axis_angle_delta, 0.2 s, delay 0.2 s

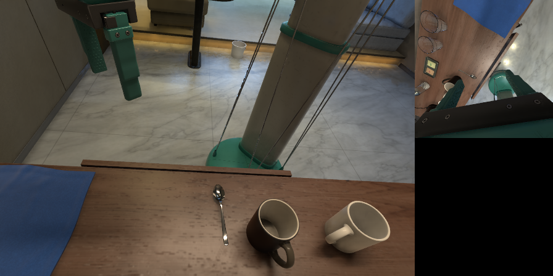R 767 18 536, 0 13 -99, -5 -99 -13, 93. Camera 877 277 704, -55 -40 -73, -69 72 12

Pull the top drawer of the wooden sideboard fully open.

position: -1.1 -1.5 -9.9; rotation: 0.95 -0.08 -0.30 17.3; gripper: 7.9
